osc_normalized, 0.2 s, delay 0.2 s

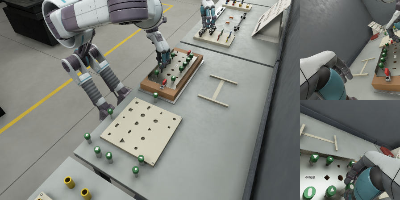R 456 65 949, 1 -3 -100, 89 -46 3, 13, tips 21 42 153, 34 73 155, 8 77 154. L 523 484 1029, 29 -29 -91, -64 65 -41, 50, tips 21 -23 154, 30 -93 154, 6 -93 154. Base. Camera 925 -699 1567, -41 57 -71, 82 58 0

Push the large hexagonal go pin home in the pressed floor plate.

[0.006, 0.002, -0.053, 0.000, 0.000, 0.000, 0.99, 0.000, 0.000, 0.000, 0.000, 0.000, 0.000, 0.000, 0.000, 0.000, 0.000, 0.000, 0.000, 0.000, 0.000, 0.000, 0.17, 0.000, 0.000, 0.000, 0.000, 0.000, 0.000, 0.000, 0.000, 0.000, 0.000, 0.000, 0.000]
